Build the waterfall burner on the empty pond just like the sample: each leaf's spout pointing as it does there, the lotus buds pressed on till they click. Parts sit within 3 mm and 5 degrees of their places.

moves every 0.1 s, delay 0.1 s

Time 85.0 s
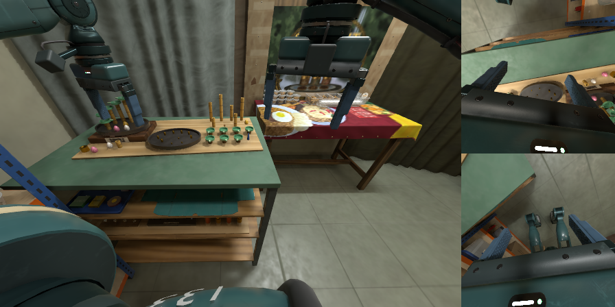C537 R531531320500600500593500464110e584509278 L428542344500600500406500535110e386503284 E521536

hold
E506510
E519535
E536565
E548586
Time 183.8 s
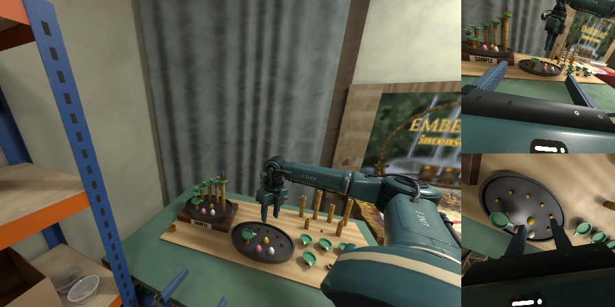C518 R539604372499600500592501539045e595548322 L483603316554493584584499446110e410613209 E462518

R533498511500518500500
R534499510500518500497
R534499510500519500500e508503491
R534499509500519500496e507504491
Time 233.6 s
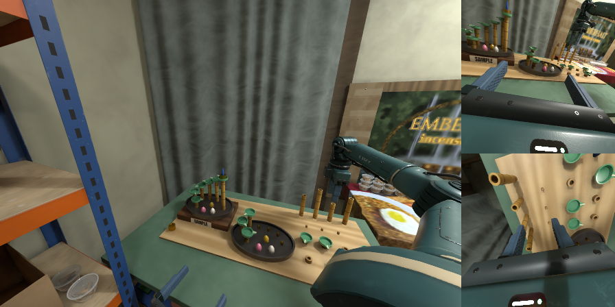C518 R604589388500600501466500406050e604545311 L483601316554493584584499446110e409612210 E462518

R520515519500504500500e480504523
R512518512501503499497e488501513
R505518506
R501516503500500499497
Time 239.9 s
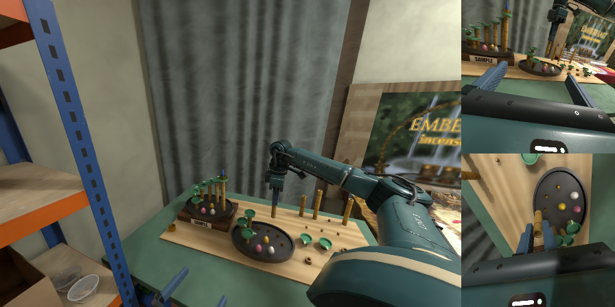C518 R540592381500600501464501407017e591551326 L483603316554493584584499446110e410612209 E462518

R474511500
R490515499
R499514499
R501509500
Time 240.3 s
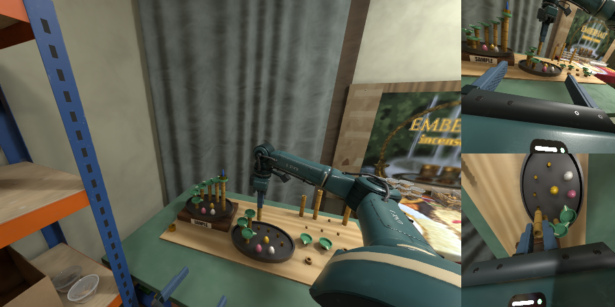C518 R529596380500600500465500406017e584553331 L483603316554493584584499446110e409612209 E462518

R501507501
R500507500
R500506500
R500506500
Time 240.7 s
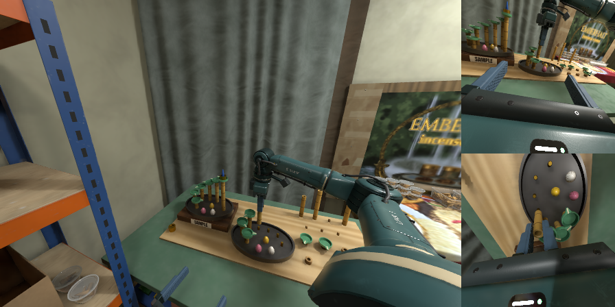C518 R529600381500600500465501406017e584554330 L483603316554493584584499446110e409612209 E462518

hold
R500502500
hold
hold
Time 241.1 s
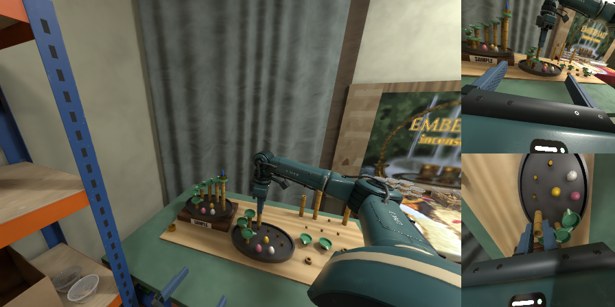C518 R529601381500600501465501406017e585554330 L483603316554493584584499446110e409612209 E462518

R500503501
R499506501
R499506500
R500504500
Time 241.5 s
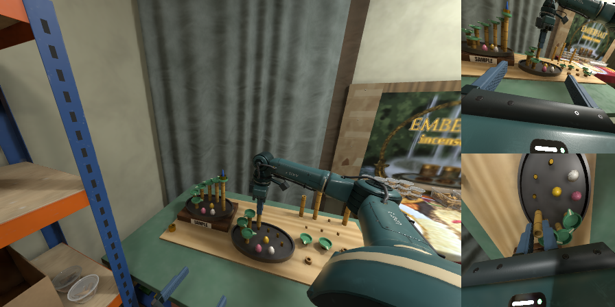C518 R528603381500600501465501406017e584554330 L483603316554493584584499446110e409612209 E462518

R500503500
R500503500
R500503500
R500503500
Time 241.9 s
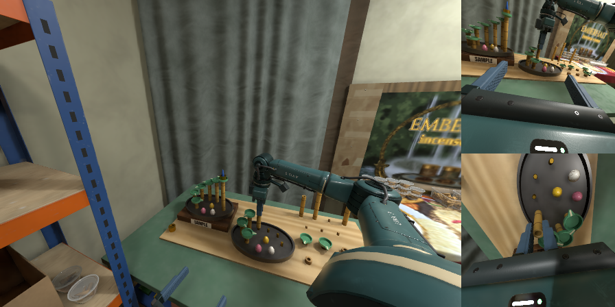C518 R528604381500600501465501406017e584555330 L483603316554493584584499446110e409612209 E462518

R500502500
hold
hold
R500502500
R500504500
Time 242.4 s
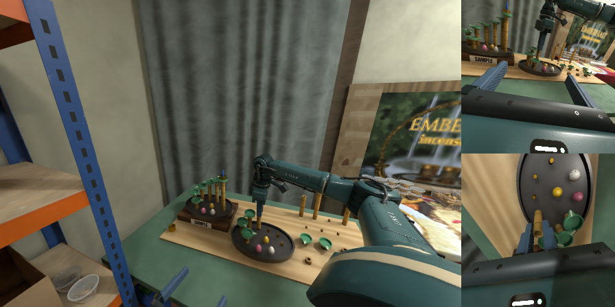C518 R528605381500600501465501406017e585555330 L483603316554493584584499446110e409612209 E462518

R500505500
R500504500
R500503500
R500503500
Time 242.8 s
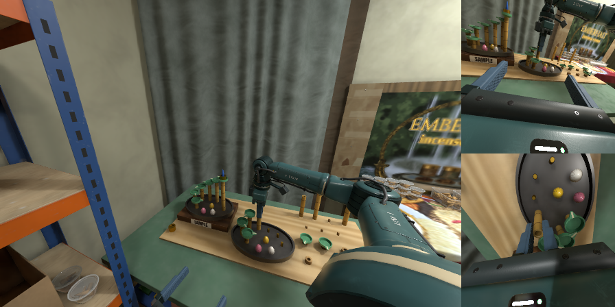C518 R528607381500600500465501406017e585555330 L483603316554493584584499446110e409612209 E462518

R500503500
R500502500
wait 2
R500502500500500500511
hold
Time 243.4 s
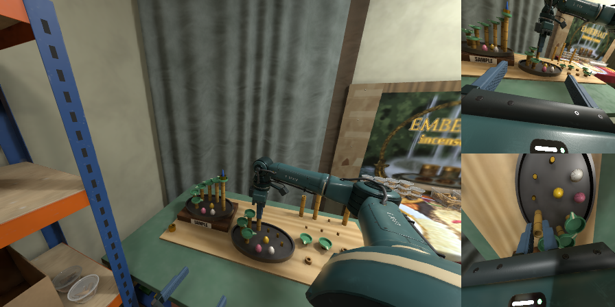C518 R528608381500600501465501406017e585555330 L483603316554493584584499446110e409612209 E462518

hold
hold
R500494500
R500485501
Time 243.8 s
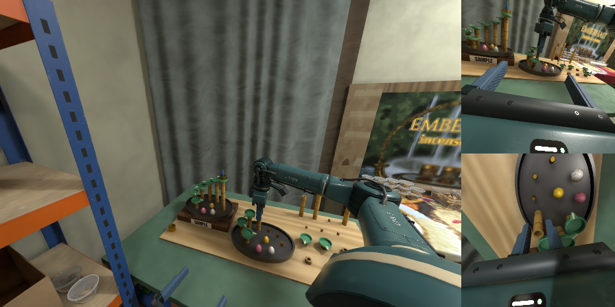C518 R528608381500600501465501406028e585555330 L483603316554493584584499446110e409612209 E462518

R502477501500499500500
R505474499500497500500
R513479496500492500504
R524490493500486500500
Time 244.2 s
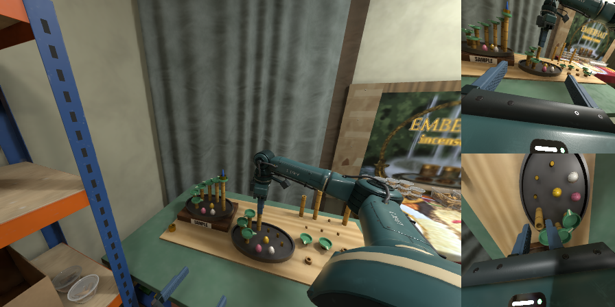C518 R529600381500600501467501406028e585554330 L483603316554493584584499446110e409612209 E462518

R531500491500483500507
R534505489499482500500
R535507489499482500503
R534507490500482500500
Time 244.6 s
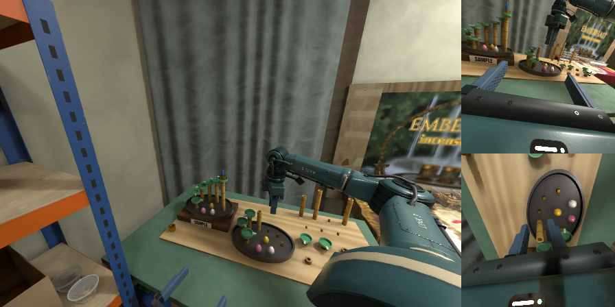C518 R542598377500600501490501400035e594550323 L483603316554493584584499446110e409612209 E462518

R533506490500482500503
R532504490500482500500
R532504489500482500504
R533505489500482499500
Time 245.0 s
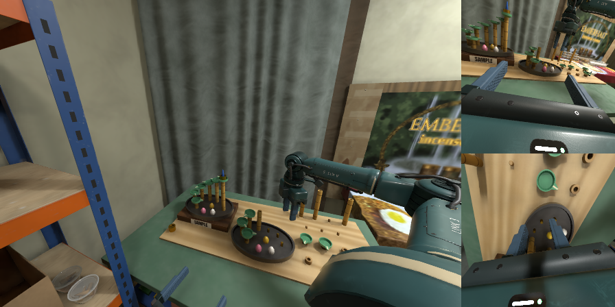C518 R556600372499600501518501402041e603545313 L483603316554493584584499446110e409612209 E462518

R534505489500482499503e513491478
R534505489500482500500
R533506490500482500503
R533507489499482500500
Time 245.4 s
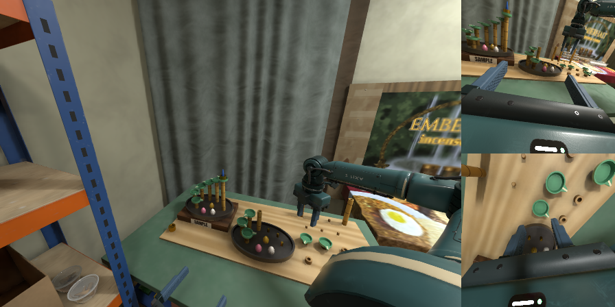C518 R571602367500600501544501410048e609540302 L483602316554493584584499446110e409612209 E462518

R531509489499482500503
R530513490500483500500
R523518493500488500500
R510521496500494500500
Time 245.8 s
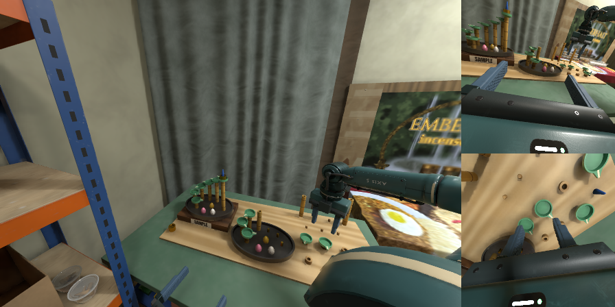C518 R585607362500600500566501425054e612536294 L483602316554493584584499446110e409612209 E462518

R501520499
R499516500
R500512500
R500509500
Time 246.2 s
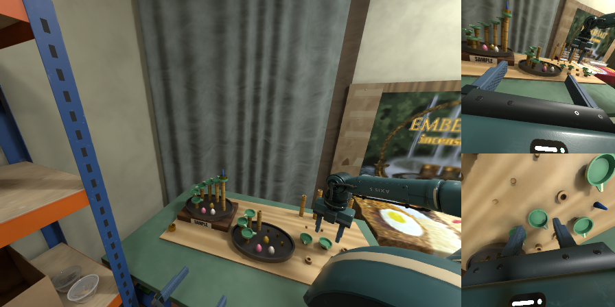C518 R587615361499600500570500429054e612536295 L483602316554493584584499446110e409612209 E462518

R500508500e500505502
R500507500
R500505500
R500503500
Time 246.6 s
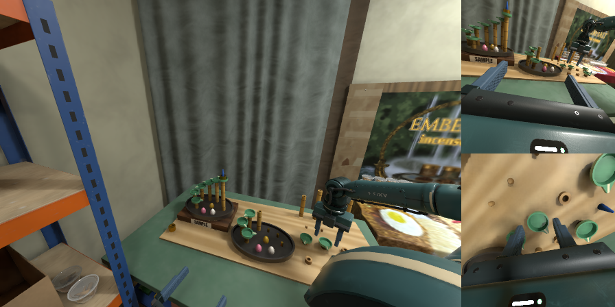C518 R587619361499600500570500429054e612537295 L483602316554493584584499446110e409612209 E462518

hold
hold
hold
R500502500
R501505499
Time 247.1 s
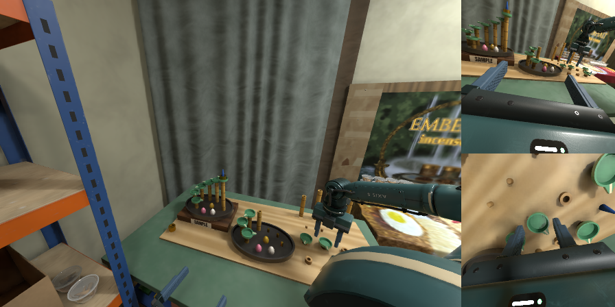C518 R587620361500600500570501429054e612538296 L483602316554493584584499446110e409612209 E462518

R501506499
R501506500
R500506500
R499505499
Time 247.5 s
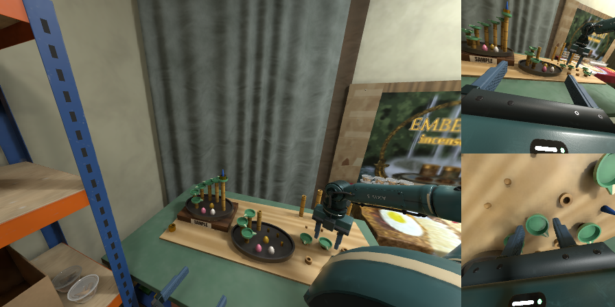C518 R588622361500600500570500429054e612538296 L483602316554493584584499446110e409612209 E462518

R499503499
hold
hold
R500500500500500500497
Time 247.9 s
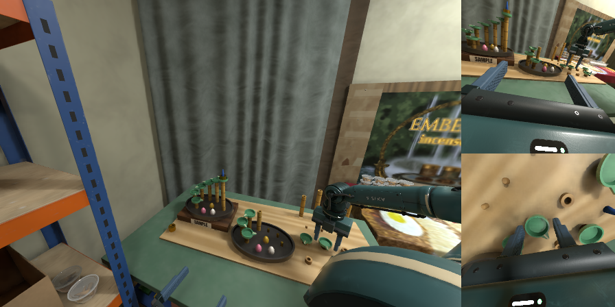C518 R587623361500600500570500429054e612538297 L483602316554493584584499446110e409612209 E462518

hold
R500500500500500500497
hold
R500500500500500500497
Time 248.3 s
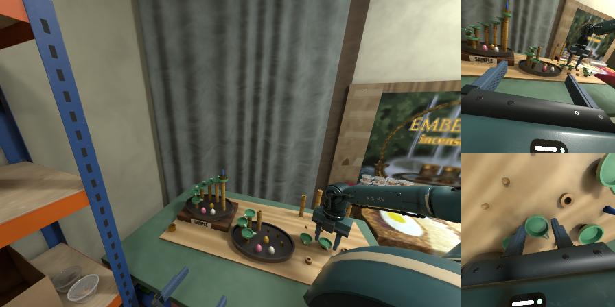C518 R587623361500600500570500429048e612538297 L483602316554493584584499446110e409612209 E462518

hold
R500500500500500500497
hold
R501500500500500500497
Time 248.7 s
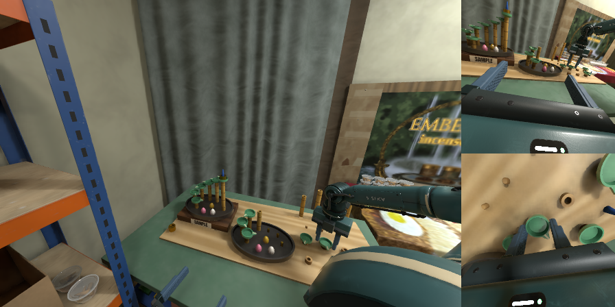C518 R587623361499600500570501429043e612538297 L483602316554493584584499446110e409612209 E462518

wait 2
R500496500
R500492499
R500490499
R501489500
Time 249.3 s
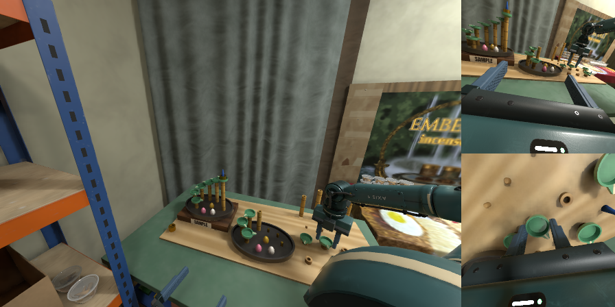C518 R587621361499600500570501429043e612537296 L483602316554493584584499446110e409612209 E462518

R500485501
R500480501
R500478501
R499478501
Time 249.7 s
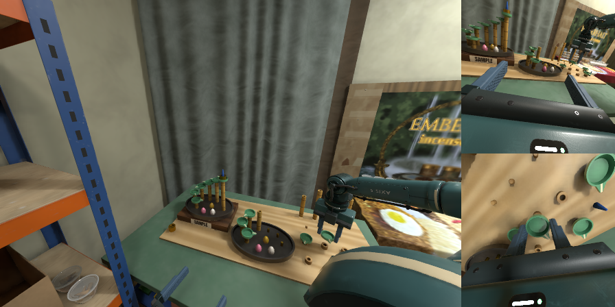C518 R588614361500600500570501429043e613536294 L483602316554493584584499446110e409612209 E462518

R499478501
R498478501e501501497
R493475503500503500500e500503500
R487474505500508500500
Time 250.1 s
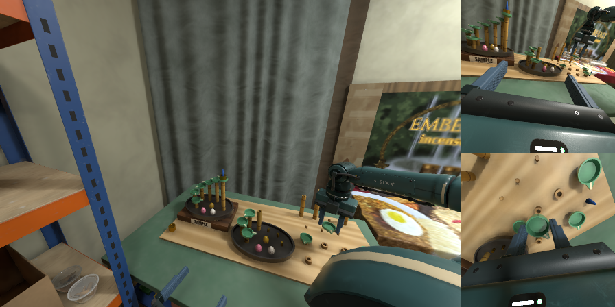C518 R587604362499600500570501428043e613535292 L483602316554493584584499446110e409612209 E462518

R480482506500513500500
R474491507500516500500
R471495509500518500500
R469495510500519500500
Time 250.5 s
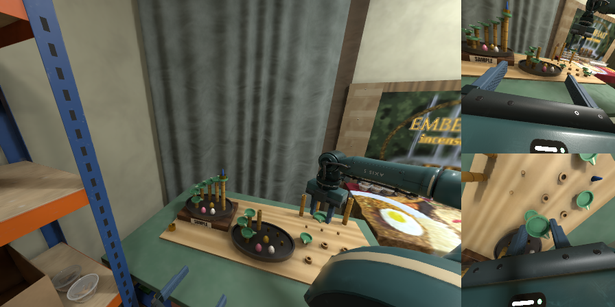C518 R577596365500600501554501416043e612536296 L483602316554493584584499446110e409612209 E462518

R470495510500519500500
R471495510500518500500
R471495510500518500500
R469495509500519500500
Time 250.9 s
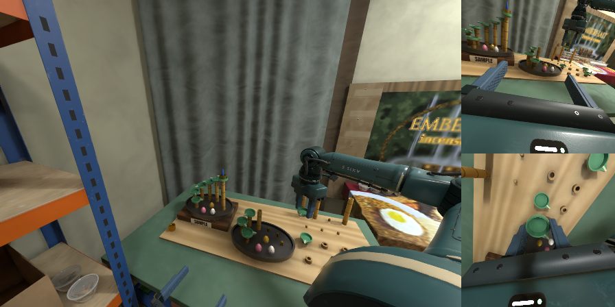C518 R564594369500600501528501404043e607540306 L483602316554493584584499446110e409612209 E462518

R469495509500519500500
R470494509500518501500
R470494508500518501500
R469494508500519500500e481509522
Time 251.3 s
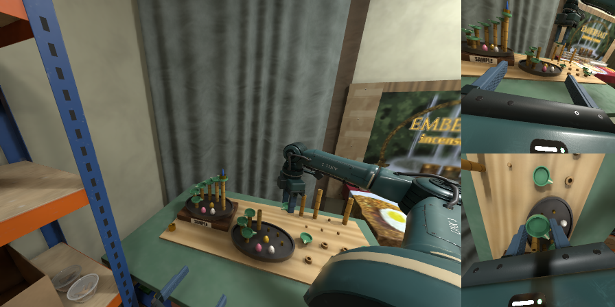C518 R551592373500600500500500400043e601546315 L483602316554493584584499446110e409612209 E462518

R469494510500519500500e478508522
R469494511501519500500e477508522
R470496510500518500500
R471497509500517500500
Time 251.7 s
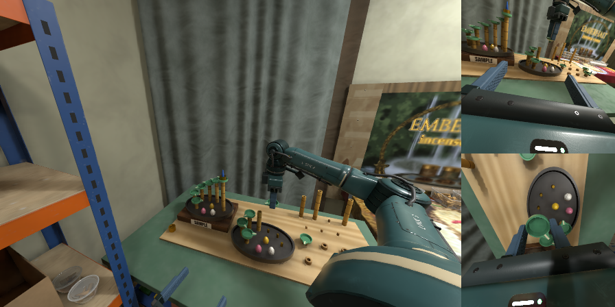C518 R537590378500600501471501404043e592551325 L483603316554493584584499446110e410612209 E462518

R476502507500515500500
R482507505500511500500
R491510503501506500500
R498509500
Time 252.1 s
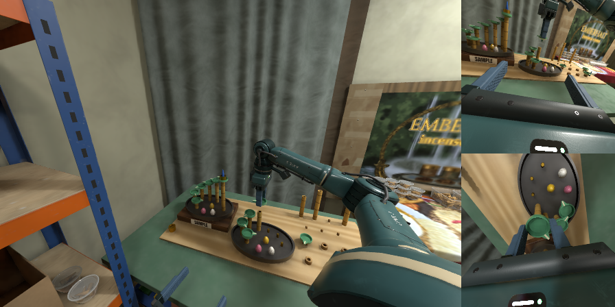C518 R528592381500600500453500412043e583554331 L483603316554493584584499446110e410612209 E462518

R502507499
R501507500
R501508500
R501507500
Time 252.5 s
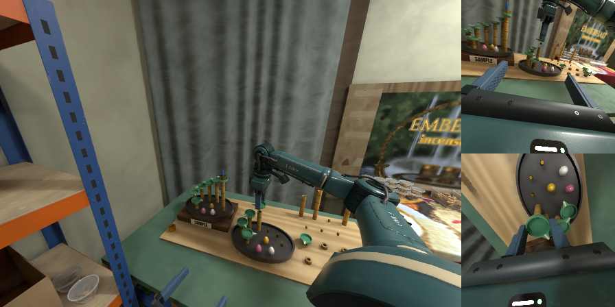C518 R528595380500600501452501412043e584555331 L483603316554493584584499446110e410612209 E462518

R500504500
hold
hold
hold
R500501501499499500500
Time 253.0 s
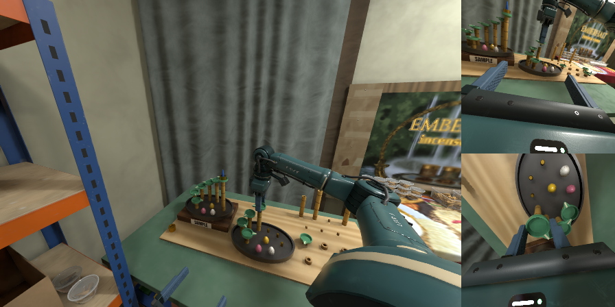C518 R528597380500600501452501412043e584555331 L483603316554493584584499446110e410612209 E462518

R500503501
R499503501
R499503500
R500503500
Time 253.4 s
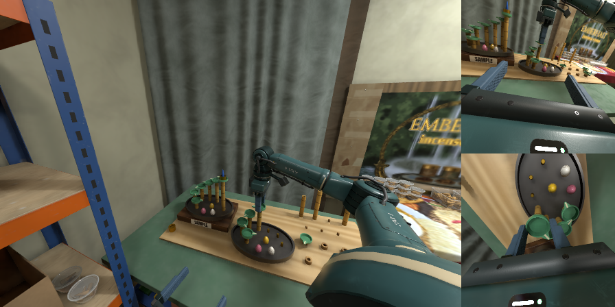C518 R528598381500600500453500412043e583555331 L483603316554493584584499446110e409612209 E462518

R500503500
R500503500
R499503500
R499502500
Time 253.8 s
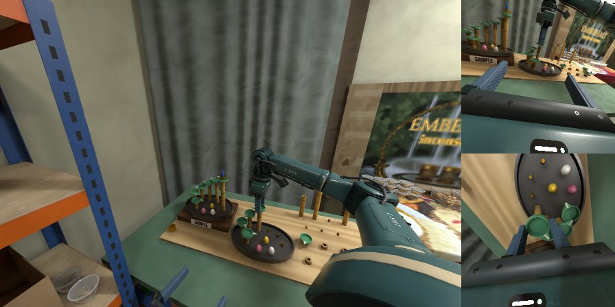C518 R528599381500600500453500412043e583556331 L483603316554493584584499446110e410612209 E462518

hold
hold
R501501500
R501502500
R501502500
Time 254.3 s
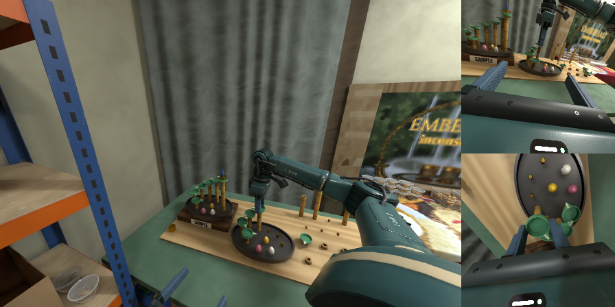C518 R528600381500600500453500412043e583556331 L483603316554493584584499446110e410612209 E462518

R500502501
R499502500
R499503500
hold
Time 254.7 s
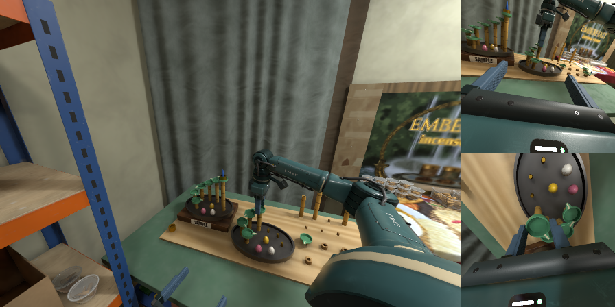C518 R528601381500600500453500412043e584556331 L483603316554493584584499446110e410612209 E462518

hold
R500501500500500500511
hold
hold
hold
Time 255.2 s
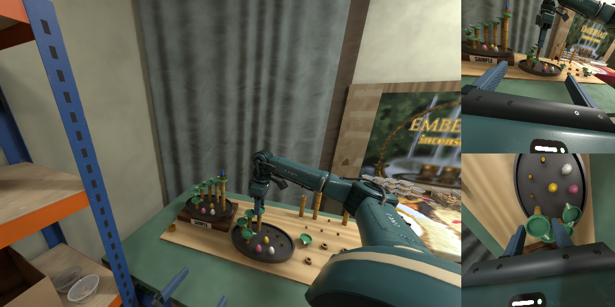C518 R528601381500600500453500412053e583556331 L483603316554493584584499446110e410612209 E462518

R500494500
R500485499
R500478499
R500476501
